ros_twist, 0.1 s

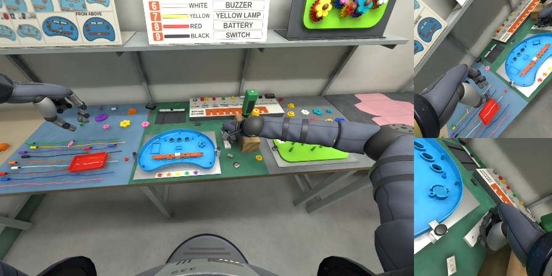R 580 -97 13, 8 4 -100, 90 42 9, 0, tips 17 35 106, 19 53 108, 7 44 71, -10 41 63, -21 39 57. L 420 360 268, 0 0 -100, -97 25 0, 19, tips 15 -30 124, 24 -64 126, 7 -63 126, -10 -40 66, -22 -39 60. Base. Head 0 49. Camera 128 0 535, 66 0 -75, 0 -100 0

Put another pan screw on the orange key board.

right_twist: {linear: {x: 0.000, y: 0.002, z: 0.006}, angular: {x: 0.00, y: 0.00, z: 0.00}}
right_gripper: {position: 0.000}
right_thumb: {thumb_x: 0.000, thumb_y: 0.000, thumb_z: 0.000}
right_index: {index_x: 0.000, index_y: 0.000, index_z: 0.000}
right_middle: {middle_x: 0.000, middle_y: 0.000, middle_z: 0.000}
right_ring: {ring_x: 0.000, ring_y: 0.000, ring_z: 0.000}
right_little: {little_x: 0.000, little_y: 0.000, little_z: 0.000}
left_twist: {linear: {x: 0.000, y: 0.000, z: 0.000}, angular: {x: 0.00, y: 0.00, z: 0.00}}
left_gripper: {position: 0.019}
left_thumb: {thumb_x: 0.000, thumb_y: 0.000, thumb_z: 0.000}
left_index: {index_x: 0.000, index_y: 0.000, index_z: 0.000}
left_middle: {middle_x: 0.000, middle_y: 0.000, middle_z: 0.000}
left_ring: {ring_x: 0.000, ring_y: 0.000, ring_z: 0.000}
left_little: {little_x: 0.000, little_y: 0.000, little_z: 0.000}
cmd_vel: {linear: {x: 0.000, y: 0.000}, angular: {z: 0.00}}
head: {pan: 0.00, tilt: 0.00}
